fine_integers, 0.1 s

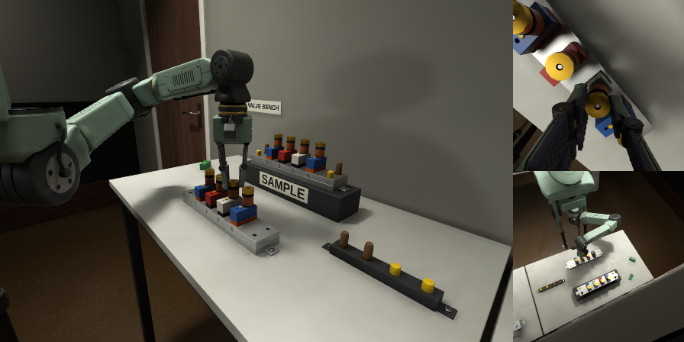R 583 -90 966, 0 0 -100, 75 -66 0, 24. Base. Camera 249 -551 1175, 63 71 -32, 75 -66 1
58303,-8985,96586,28569,13021,-54,2378,0,0,0

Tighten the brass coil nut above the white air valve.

58325,-8873,96789,30975,5185,-60,1283,15,-3,2
